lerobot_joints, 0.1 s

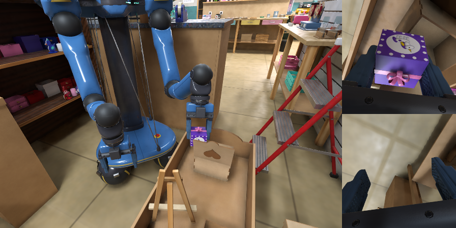R joints -11 23 91 0 -114 21, 552 -125 561, 0 0 -100, 17 98 0, 94. L joints -1 24 103 10 -110 -19, 602 169 645, 28 -16 -94, 43 90 -3, 62. Torso joints 347. Camera 1034 -100 1046, -80 30 -52, 37 93 -3
{"right_j1.pos": -10.7, "right_j2.pos": 23.0, "right_j3.pos": 90.6, "right_j4.pos": 0.3, "right_j5.pos": -113.7, "right_j6.pos": 20.8, "right_grip.pos": 100, "left_j1.pos": -1.3, "left_j2.pos": 24.2, "left_j3.pos": 102.8, "left_j4.pos": 9.6, "left_j5.pos": -109.7, "left_j6.pos": -19.0, "left_grip.pos": 66, "t1.pos": 347.0}

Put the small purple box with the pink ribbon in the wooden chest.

{"right_j1.pos": -10.7, "right_j2.pos": 23.0, "right_j3.pos": 90.6, "right_j4.pos": 0.2, "right_j5.pos": -113.7, "right_j6.pos": 20.8, "right_grip.pos": 100, "left_j1.pos": 2.3, "left_j2.pos": 28.1, "left_j3.pos": 96.2, "left_j4.pos": 11.7, "left_j5.pos": -110.0, "left_j6.pos": -30.7, "left_grip.pos": 60, "t1.pos": 347.0}
